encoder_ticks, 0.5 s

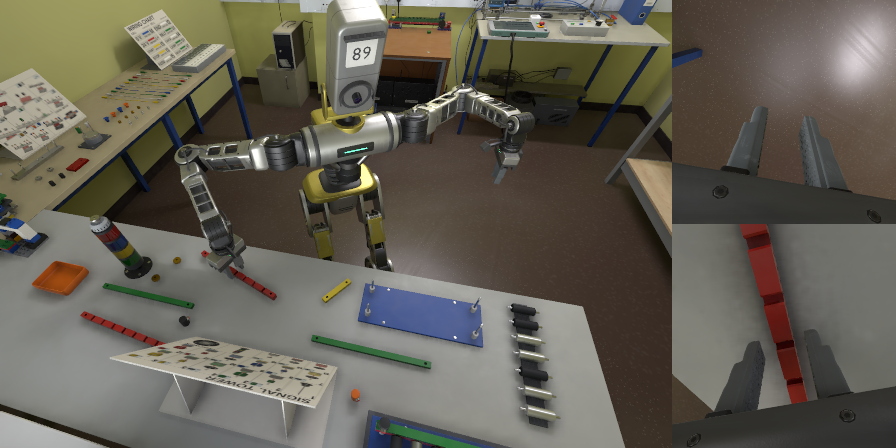R joints 104 116 -117 127 -104 82 -27, 222 -452 812, 0 0 -100, 65 -76 0, 36. L joints 97 121 -86 122 -88 100 -114, 201 499 927, 0 0 -100, -90 43 0, 29. Torso joints 347. Base. Camera 874 -273 1665, -65 17 -74, 29 96 -4
3228,3369,718,3492,867,2984,1737,36,3148,3420,1066,3439,1051,3183,751,29,347,0,0,2048

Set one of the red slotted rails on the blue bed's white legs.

3228,3363,679,3480,845,2948,1741,36,3147,3420,1064,3439,1050,3182,751,29,347,0,0,2048
